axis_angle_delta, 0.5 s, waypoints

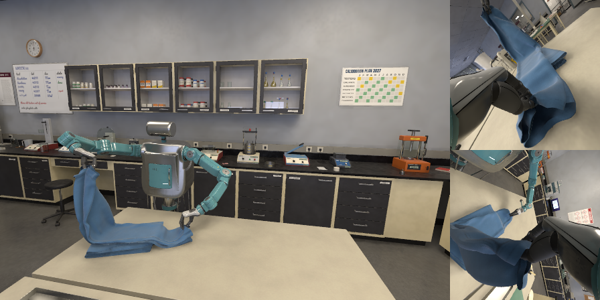R 612 -150 439, 36 24 -90, -49 87 4, 1, tips 15 36 125, 22 52 126, 5 53 127. L 431 335 74, 17 -30 -94, -46 82 -34, 0, tips 15 -36 124, 22 -50 125, 7 -49 126. Base. Camera 1535 862 778, -96 -23 -18, -24 97 1

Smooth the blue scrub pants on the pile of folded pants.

right position: 0.0 0.0 0.1; rotation: 0.26 -0.95 -0.18 0.1; gripper: 0.0; thumb: 0.4 3.3 -1.5; index: -0.3 -2.1 -1.0; middle: 0.0 -1.2 -0.7
left position: 0.3 -0.7 2.6; rotation: 0.91 0.41 -0.06 0.7; thumb: 0.3 -2.8 -1.3; index: -0.2 1.8 -0.9; middle: -0.2 1.2 -0.7
base: 0.0 0.0 0.0
